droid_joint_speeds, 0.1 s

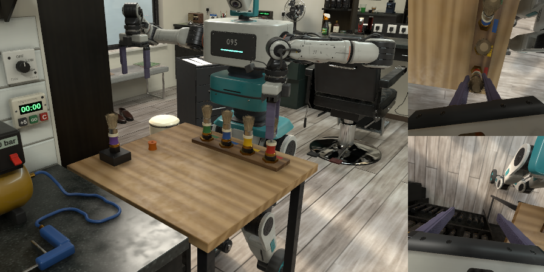R joints 115 100 -86 129 -74 115 -148, 256 -422 180, 0 0 -100, 0 100 0, 128. L joints 106 70 -99 123 98 -92 157, 368 300 110, 0 0 -100, -97 -24 0, 37. Torso joints 358. Base. Camera 1379 803 542, -74 -56 -37, -61 80 0

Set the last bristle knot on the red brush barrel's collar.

[0.01, 0.01, 0.01, 0.01, 0.01, 0.01, 0.00, 0.00, -0.03, 0.05, -0.02, 0.07, -0.07, 0.05, 0.07, 0.76, 0.000, 0.000, 0.000, 0.00]
